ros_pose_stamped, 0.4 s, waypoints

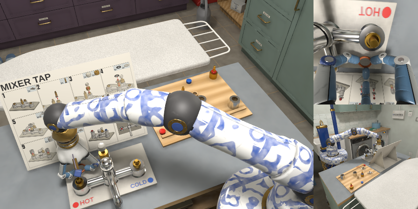R 425 510 39, 0 0 -100, 47 88 0, 27, tips 0 -24 132, 18 10 132, -17 11 132. Base. Camera -121 432 853, 64 -22 -73, -35 -94 -3
pose: {position: {x: 0.4251, y: 0.5101, z: 0.0386}, orientation: {x: 0.241, y: 0.971, z: 0.000, w: 0.001}}
gripper: {position: 0.0273}
thumb: {thumb_x: 0.0000, thumb_y: -0.0238, thumb_z: 0.1323}
index: {index_x: 0.0180, index_y: 0.0100, index_z: 0.1319}
middle: {middle_x: -0.0175, middle_y: 0.0109, middle_z: 0.1319}
base: {forward: 0.0000, left: 0.0000, turn_left: 0.000}

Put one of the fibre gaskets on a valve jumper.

pose: {position: {x: 0.4149, y: 0.5122, z: 0.0958}, orientation: {x: 0.264, y: 0.964, z: 0.001, w: 0.001}}
gripper: {position: 0.0123}
thumb: {thumb_x: 0.0000, thumb_y: -0.0174, thumb_z: 0.1287}
index: {index_x: 0.0094, index_y: 0.0051, index_z: 0.1266}
middle: {middle_x: -0.0102, middle_y: 0.0058, middle_z: 0.1274}
